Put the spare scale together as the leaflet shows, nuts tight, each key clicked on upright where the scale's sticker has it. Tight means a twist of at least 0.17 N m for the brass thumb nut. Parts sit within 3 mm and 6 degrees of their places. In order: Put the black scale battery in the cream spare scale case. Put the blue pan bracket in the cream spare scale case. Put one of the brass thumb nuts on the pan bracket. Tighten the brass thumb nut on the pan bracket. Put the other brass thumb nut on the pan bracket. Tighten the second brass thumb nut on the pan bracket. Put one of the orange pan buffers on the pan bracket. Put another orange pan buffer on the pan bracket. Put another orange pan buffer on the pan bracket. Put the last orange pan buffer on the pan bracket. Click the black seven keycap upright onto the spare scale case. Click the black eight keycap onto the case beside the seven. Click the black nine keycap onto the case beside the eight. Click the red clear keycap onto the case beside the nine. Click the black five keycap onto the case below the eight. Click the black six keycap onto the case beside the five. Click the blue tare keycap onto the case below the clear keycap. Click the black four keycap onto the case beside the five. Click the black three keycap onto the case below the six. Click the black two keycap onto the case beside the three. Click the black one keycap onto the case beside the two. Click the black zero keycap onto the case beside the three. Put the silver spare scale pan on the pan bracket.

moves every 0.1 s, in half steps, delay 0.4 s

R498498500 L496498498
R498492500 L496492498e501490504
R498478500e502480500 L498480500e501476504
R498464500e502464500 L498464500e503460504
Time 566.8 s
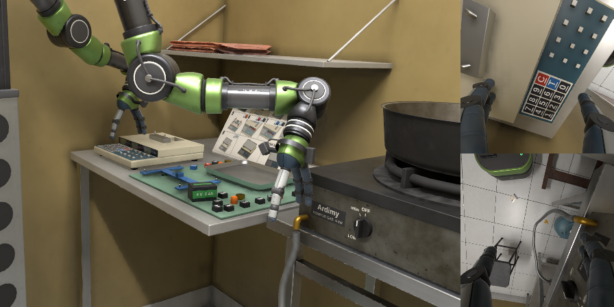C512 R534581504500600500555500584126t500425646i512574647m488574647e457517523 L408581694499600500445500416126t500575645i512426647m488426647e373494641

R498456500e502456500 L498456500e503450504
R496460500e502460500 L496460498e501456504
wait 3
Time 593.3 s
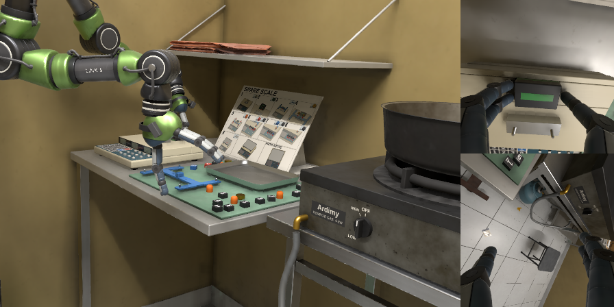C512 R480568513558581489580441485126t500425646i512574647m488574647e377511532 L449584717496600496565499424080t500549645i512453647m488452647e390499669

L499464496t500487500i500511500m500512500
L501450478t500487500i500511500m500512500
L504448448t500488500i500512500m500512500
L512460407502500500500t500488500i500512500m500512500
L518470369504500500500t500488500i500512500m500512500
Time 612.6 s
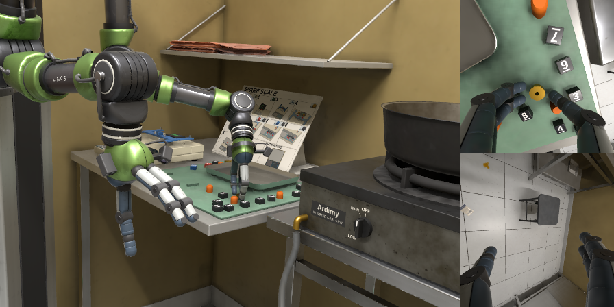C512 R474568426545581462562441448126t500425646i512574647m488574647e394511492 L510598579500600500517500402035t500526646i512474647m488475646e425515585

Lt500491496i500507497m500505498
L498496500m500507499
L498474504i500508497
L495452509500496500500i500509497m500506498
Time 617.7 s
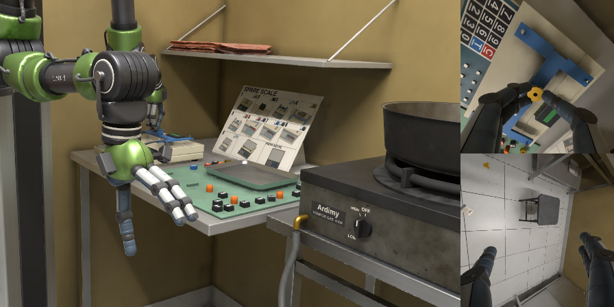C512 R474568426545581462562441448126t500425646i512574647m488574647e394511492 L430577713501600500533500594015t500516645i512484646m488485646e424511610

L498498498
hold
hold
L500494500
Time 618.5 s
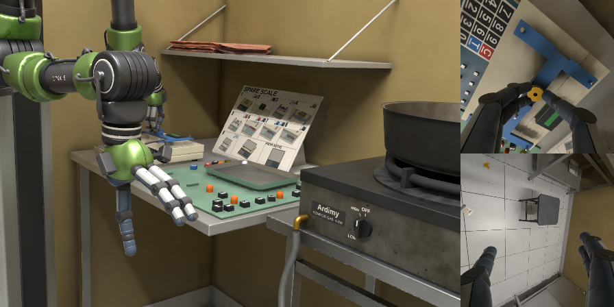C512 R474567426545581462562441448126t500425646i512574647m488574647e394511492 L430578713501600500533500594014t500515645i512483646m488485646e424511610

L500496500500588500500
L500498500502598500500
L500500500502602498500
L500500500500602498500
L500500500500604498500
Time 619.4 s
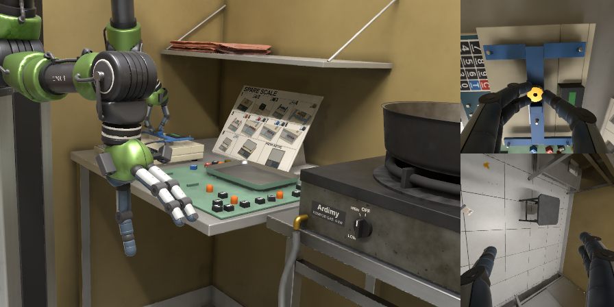C512 R474568426545581462562441448126t500425646i512574647m488574647e394511492 L431578712500600500590500544014t500515645i512484646m488485646e421508619

L500496500498604500500
L500496500498604500500
L500496500498598500500
L500496500498572500500
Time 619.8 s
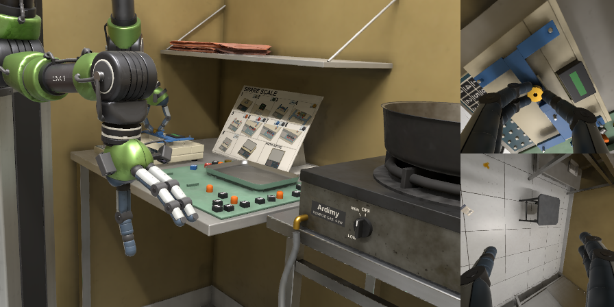C512 R474568426545581462562441448126t500425646i512574647m488574647e394511492 L431578712500600501600500491014t500515645i512484646m488484646e420504629

L500496500500544500500
hold
hold
hold
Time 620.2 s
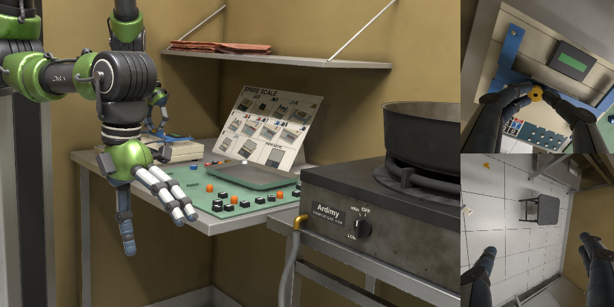C512 R474568426545581462562441448126t500425646i512574647m488574647e394511492 L431578712501600500582499443014t500516645i512484646m488485646e421498639

hold
L500498498500500500500
hold
hold
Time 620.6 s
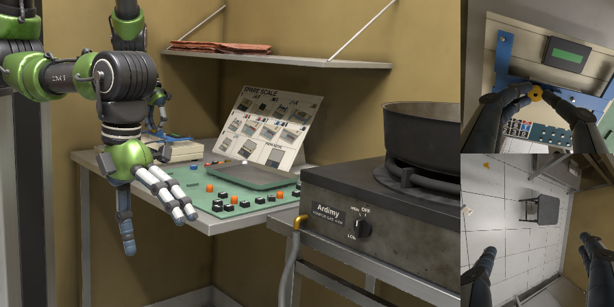C512 R474567426545581462562441448126t500425646i512574647m488574647e394511492 L431578712501600500577499436014t500516645i512484646m488485646e421497640

hold
Lt500493497i500506498m500506498
Lt500497499i500503499m500503499
Lt500501500i500499500m500499500
Lt500502500i500498500m500498500
Lt500503500i500497500m500497500
Lt500505500i500496500m500496500
Lt500508500i500495500m500495500
Lt500509501i500498500m500495500
Lt500509501i500499500m500498500
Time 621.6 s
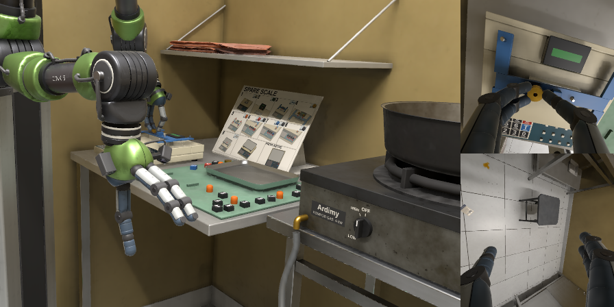C512 R474567426545581462562441448126t500425646i512574647m488574647e394511492 L431578711501600500577499436017t500516645i512482647m488483646e421497640

Lt500508501
Lt500508501m500501500
L501492494t500508502
L501480492500496502500t500505502i500502500m500502500
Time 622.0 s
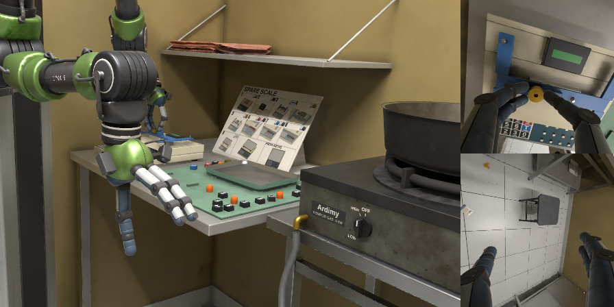C512 R474567426545581462562441448126t500425646i512574647m488574647e394511492 L431578712501600500577499436025t500520644i512478647m488477647e421497640

L503478494500466502500t500499501i500504500m500505500
L502484496500426502500t500496500i500504500
L500492498500392502500
L498496498500372500500t500497499i500502499
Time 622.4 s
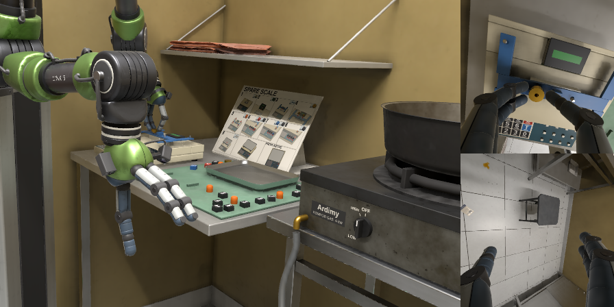C512 R474567426545581462562441448126t500425646i512574647m488574647e394511492 L431577712501600500577499436028t500523645i512478646m488478646e421497640

L498496498500366498500t500499500i500501500
L500498500500364498500t500498499i500502499m500502499
L502498500500362498500t500494498i500505499m500505498
L502498500502362498500t500490497i500507498m500508498
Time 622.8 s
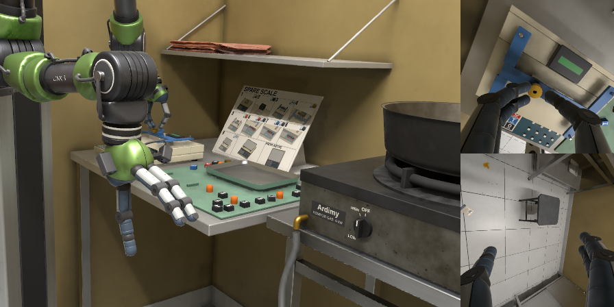C512 R474568426545581462562441448126t500425646i512574647m488574647e394511492 L431575712499600500595501468021t500520645i512482646m488482646e421501634

L500498500502362500500i500506498
L498498500504366500500t500503502i500499501m500499501
L498502500504396500500t500505502i500498501
L498506500504440499500t500504503i500497502m500497502
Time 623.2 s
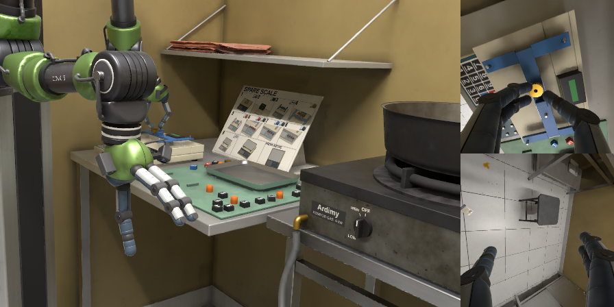C512 R474567426545581462562441448126t500425646i512574647m488574647e394511492 L431575712500600499592501539014t500516644i512485645m488485645e421507622

L498508500502506500500t500499500i500499500m500500501
L500506498500568500500t500495498i500503499m500504499
L500506498500616500500t500490496i500507498m500508497
L500504500500646500500
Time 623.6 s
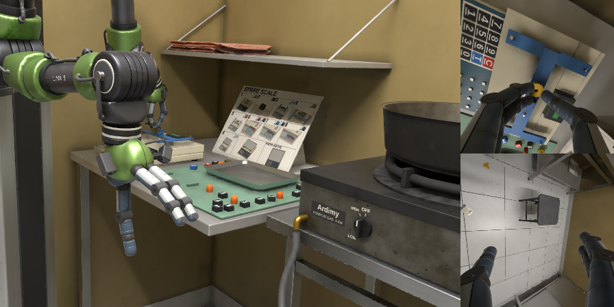C512 R474568426545581462562441448126t500425646i512574647m488574647e394511492 L430575712500600500546500589012t500515645i512487646m488486646e424511611

L502504502502660498500
L502502502500666496500t500505503i500495503m500496502
L502502500500668496500t500507504i500492504m500495502
L502502500499668496500t500508503i500491504
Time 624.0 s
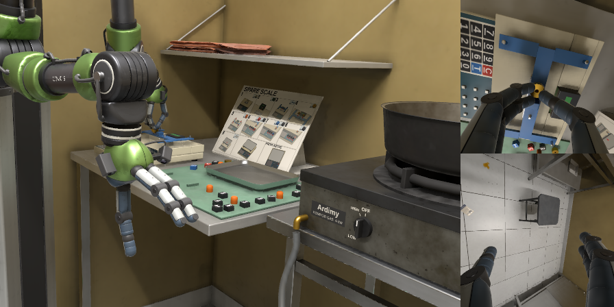C512 R474568426545581462562441448126t500425646i512574647m488574647e394511492 L430576712499600499580501561004t500511643i512491644m488489645e422509616

L502502498499668496500t500507503i500491504
L504502497496666498500t500504501i500490504m500500499
L504498497496636498500t500506501i500485504m500498500
L505492495494588497500t500502499i500484504m500498500
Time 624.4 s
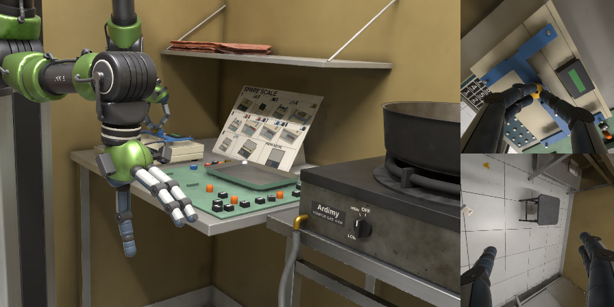C512 R474568425545581462562441448126t500425646i512574647m488574647e394511492 L430576712498600501598502478010t500515646i512491645m488485647e421503631

L504490497496516498500t500499499i500484504
L502490496498442498500i500498500
L500492496500386500500t500498499i500505498
L499496496500354498500i500507498
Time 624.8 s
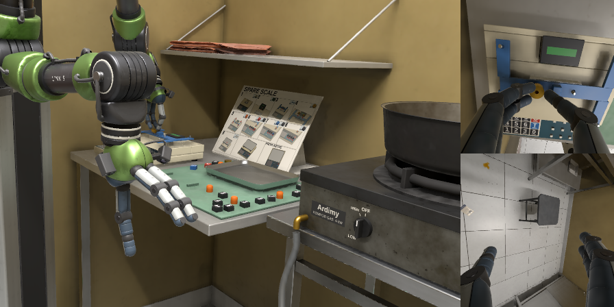C512 R474568426545581462562441448126t500425646i512574647m488574647e394511492 L431576712500600501557501418022t500521647i512481648m488484647e423495643

L498496498500340498500
L500496500500336496500
L502496500500336496500
L502496500500336496500
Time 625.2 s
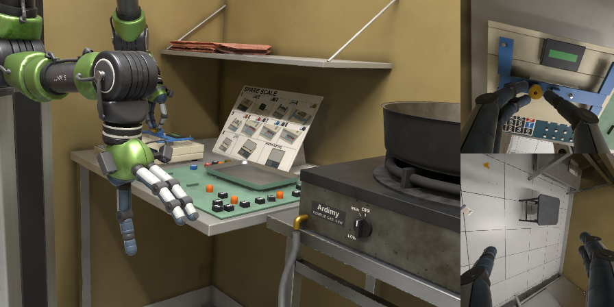C512 R474567426545581462562441448126t500425646i512574647m488574647e394511492 L431575712499600501579501439021t500519646i512479647m488483647e422498639

L502496500502338498500
L500496500502340500500
L500500500504366500500t500499500i500501500m500502500
L500504500506412499500t500495499i500504499m500504499
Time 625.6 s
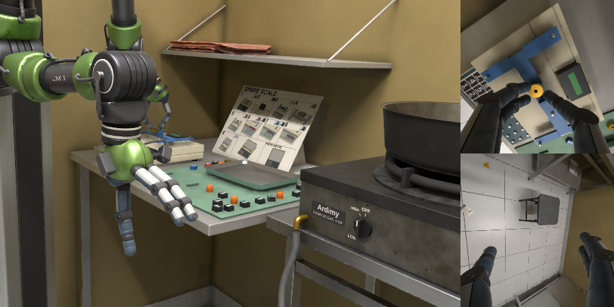C512 R474567426545581462562441448126t500425646i512574647m488574647e394511492 L431575712499600499595501531019t500518645i512482647m488483647e421507622

L500508500506478499500t500499500i500501500m500502500
L500508498504548500500t500495499i500504499m500504499
L498504498502604500500t500501500i500500501m500501500
L500502498500638500500t500496499i500503499m500503499
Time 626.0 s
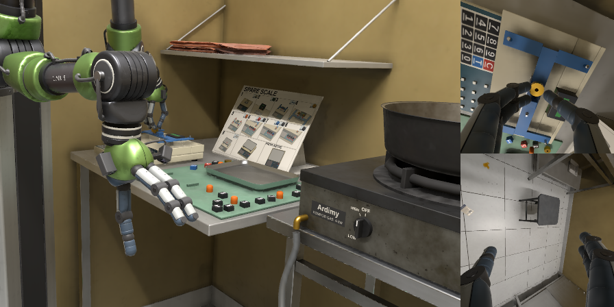C512 R474568426545581462562441448126t500425646i512574647m488574647e394511492 L431575712500600499549501587016t500517645i512483647m488484647e424511611

L500500498500654498500t500496499i500503499m500503499
L502498500500662498500i500504499
L502498498500664496500
L502498498500666496500t500496499i500504499m500503499
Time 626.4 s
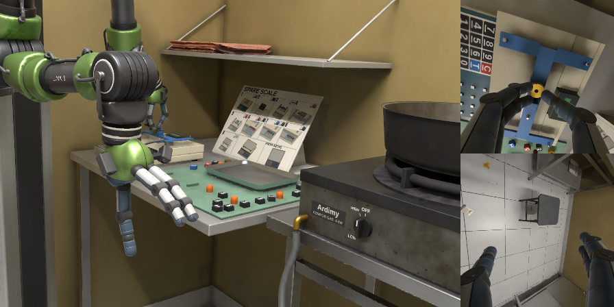C512 R474568426545581462562441448126t500425646i512574647m488574647e394511492 L430576712499600500577501564012t500515645i512484647m488487646e422510615

L500498498498664498500m500504499
L500498498498664498500
L502496498496646500500m500503499
L504490499496602500500t500501500i500501500m500500499
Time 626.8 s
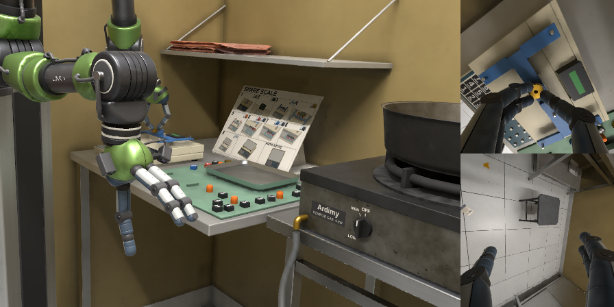C512 R474568426545581462562441448126t500425646i512574647m488574647e394511492 L431576712499600501600501495009t500513644i512485646m488488646e421506625

L506488499t500505501i500498500m500496500
L504488499498524500500t500507501i500497500m500495500
L502490498500508500500t500506501
hold
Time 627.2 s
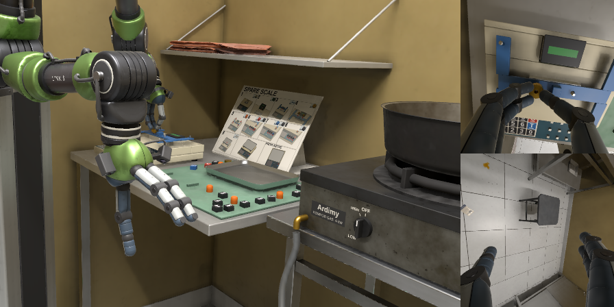C512 R474568426545581462562441448126t500425646i512574647m488574647e394511492 L430576711500600501564501423008t500512644i512486646m488488646e422497640

hold
hold
hold
hold
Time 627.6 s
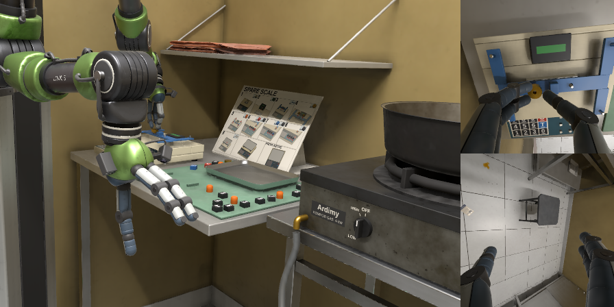C512 R474567426545581462562441448126t500425646i512574647m488574647e394511492 L431575711501600500550499413018t500518645i512483646m488483646e423494644

L498500500500452500500
L498500500500404500500
L498500498500362500500
L498498498500344500500
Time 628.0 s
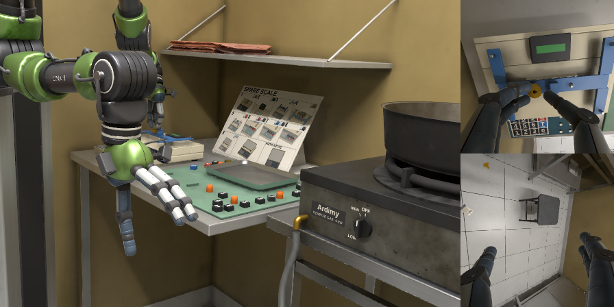C512 R474567426545581462562441448126t500425646i512574647m488574647e394511492 L431575711501600500550499413019t500518645i512483646m488482646e423494644

L500496496500338498500
L500496498502336498500
L500496500502334498500
L500496500502336498500
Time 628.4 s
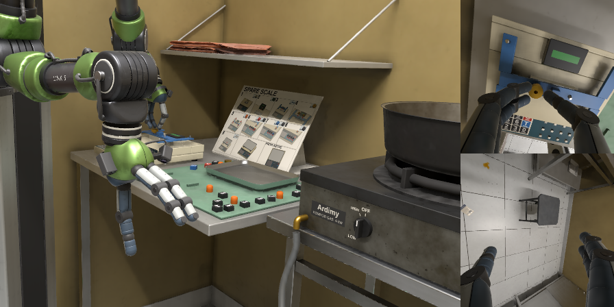C512 R474567426545581462562441448126t500425646i512574647m488574647e394511492 L431575712499600500589501455019t500518645i512483646m488482646e421500635

L500496500502340498500
L502496500504348499500t500498500i500502500m500502500
L502500502506384499500i500501500m500501500
L502506502t500495498i500503499m500503499
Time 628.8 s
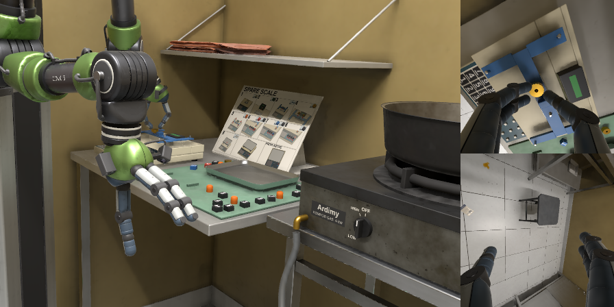C512 R474567426545581462562441448126t500425646i512574647m488574647e394511492 L430575712499600499596502529019t500518645i512483646m488482646e421507624

L500508502504502500500t500500501i500499500m500500501
L500506500502568500500t500497499i500502499m500502499
L500504500500616500500t500494498i500505499m500505499
L500500500502644500500t500499500i500500501m500501500
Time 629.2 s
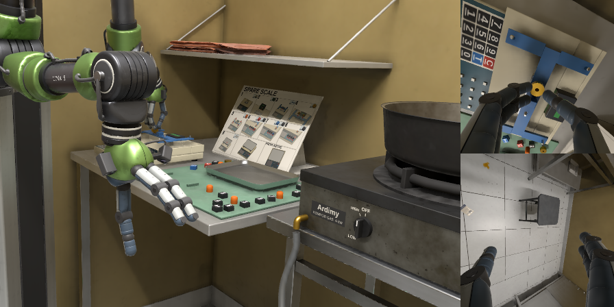C512 R474568426545581462562441448126t500425646i512574647m488574647e394511492 L430575712500600499550501587016t500517645i512484646m488483646e423511612

L500498498502658498500t500497499i500502499m500503499
L500500496500664496500t500497499i500503499m500502499
L500500496499664496500t500496499i500504499m500503499
L500498496498664498500t500496499m500504499
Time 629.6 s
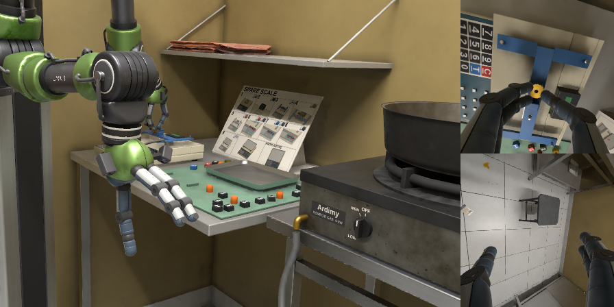C512 R474568426545581462562441448126t500425646i512574647m488574647e394511492 L430576712499600499580501560009t500512644i512486646m488487646e422509616

L500498496498664498500t500495499i500504499m500505499
L498500498498664498500t500495498i500505498
L500496498496634500500t500497499i500504499m500504499
L502490498496588500500t500502501i500500499m500500499
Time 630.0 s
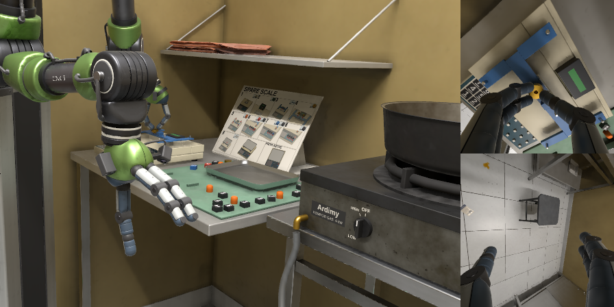C512 R474568426545581462562441448126t500425646i512574647m488574647e394511492 L431576712499600501597501478008t500512644i512487646m488487646e420503631

L504488499498514500500t500507502i500497501m500497501
L504488500500440500500t500508502i500496501m500496501
L502492500500384502500
L498494498500352500500m500498500
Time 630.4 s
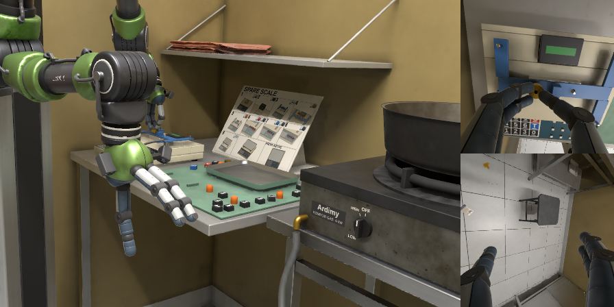C512 R474568426545581462562441448126t500425646i512574647m488574647e394511492 L430576711500600501560500420007t500510643i512487646m488487646e422496641

L498496498500340500500
L500498498500336498500t500501500
L500498500500336498500
L500498500502336498500
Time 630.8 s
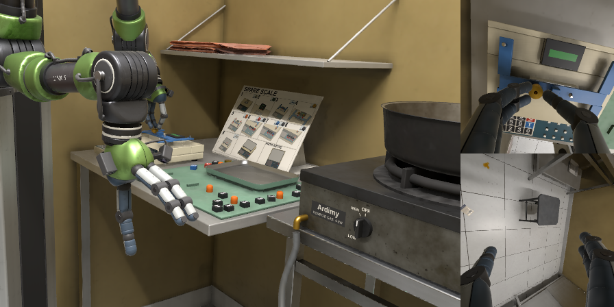C512 R474568426545581462562441448126t500425646i512574647m488574647e394511492 L431575712499600500585501447018t500518645i512483647m488483647e421499637

L500498500504338499500
L500498500504342499500
L500498502506366499500i500501500m500501500
L500502502506410499500t500496499i500504499m500503499
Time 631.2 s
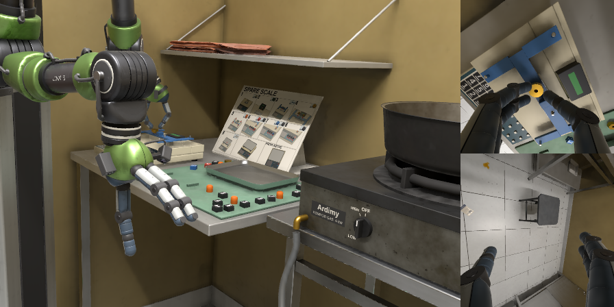C512 R474567426545581462562441448126t500425646i512574647m488574647e394511492 L430575712499600499595501531019t500518645i512483647m488483647e421507622

L502506502504472500500t500499500i500501500m500501500
L500508500502544500500t500496499i500503499m500503499
L500506498502598500500t500501500i500499500m500499500
L500502498502636500500t500497499i500503499m500502499
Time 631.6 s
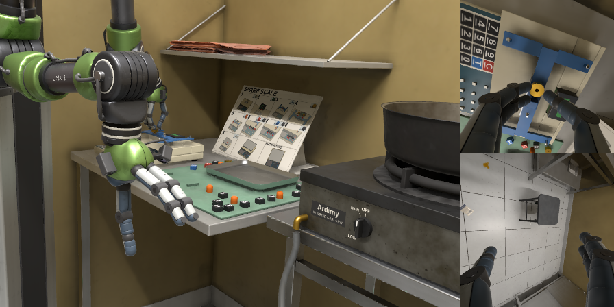C512 R474568426545581462562441448126t500425646i512574647m488574647e394511492 L430575712500600499554501584018t500518645i512483647m488483647e423511613

L500500498502654498500t500494498i500506499m500505499
L502496500500662498500i500506498
L500496498500664496500t500498500i500503500m500502500
L502498498498664498500t500499500i500503499
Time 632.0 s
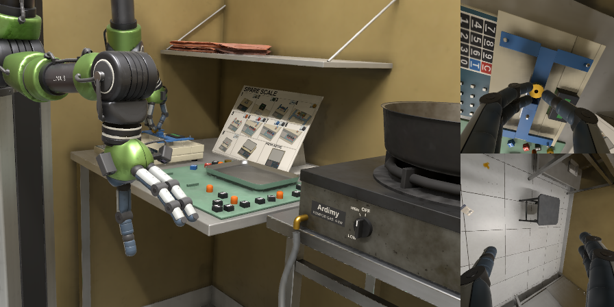C512 R474568426545581462562441448126t500425646i512574647m488574647e394511492 L430577712499600499569501573014t500516645i512485646m488485646e423511613

L500498496498664498500t500498500m500502499
L500498496498664498500t500497499i500504499m500503499
L500496496496650498500
L502492496496606500500t500501500i500502499m500501499
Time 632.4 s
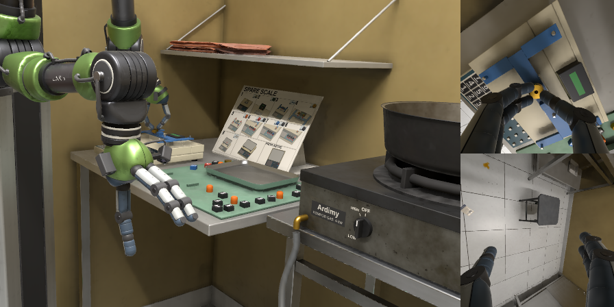C512 R474568426545581462562441448126t500425646i512574647m488574647e394511492 L430577712499600501599501486009t500513644i512487646m488487646e420504629

L502488498496560500500t500505501i500498500m500497500
Lt500507502i500496500m500496500
L500488498i500495501m500497501
Li500497501m500498501
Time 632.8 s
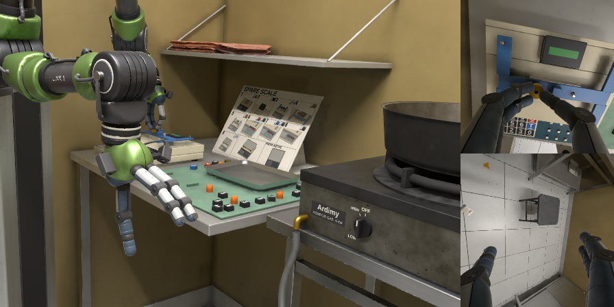C512 R474568426545581462562441448126t500425646i512574647m488574647e394511492 L430576712500600501565501424008t500511643i512487646m488487646e421497640

hold
hold
hold
hold
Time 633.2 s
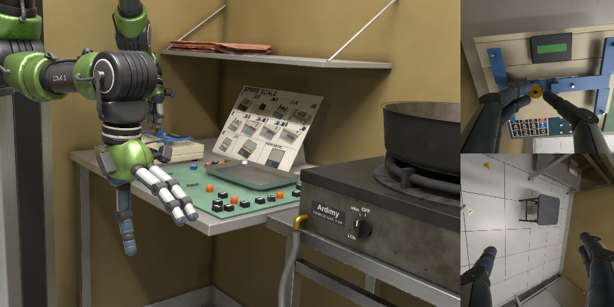C512 R474568426545581462562441448126t500425646i512574647m488574647e394511492 L431575711501600500550499414018t500518645i512483647m488483647e423494644

L500498500502452500500
L500498500502404500500
L500498498500362500500
L500496498500344500500
